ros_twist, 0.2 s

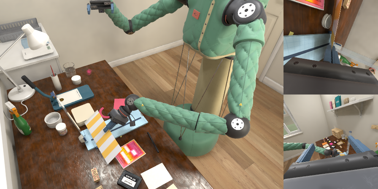R 688 -207 553, 39 92 -7, 92 -39 0, 110. L 876 153 74, 81 0 -59, 59 0 81, 2. Camera 1050 820 944, -38 -63 -68, -86 51 0

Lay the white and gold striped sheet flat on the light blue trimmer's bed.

right_twist: {linear: {x: 0.000, y: 0.000, z: 0.000}, angular: {x: 0.00, y: 0.00, z: 0.00}}
right_gripper: {position: 0.110}
left_twist: {linear: {x: 0.011, y: -0.001, z: -0.008}, angular: {x: 0.00, y: 0.00, z: 0.00}}
left_gripper: {position: 0.017}
